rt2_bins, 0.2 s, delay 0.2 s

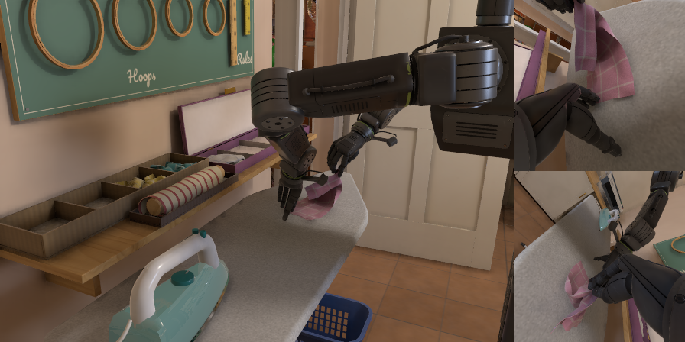R 392 -124 986, 39 6 -92, 15 98 13, 0, tips 11 37 104, 22 40 105, 2 40 106, -10 38 102, -23 40 92. L 475 18 899, 19 21 -96, -30 94 15, 81, tips 12 7 104, 18 -86 105, 3 -86 105, -11 -86 102, -24 -85 88. Base. Camera -9 1013 1366, 48 -82 -30, -86 -50 0

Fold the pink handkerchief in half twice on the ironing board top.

0 128 128 128 128 128 128 255 128 128 128 128 128 128 128 128 128 128 128 128 128 128 128 128 128 128 128 128 128 1 128 128 128 127 129 128 128 128 128 128 128 128 128 128 128 128 128 128
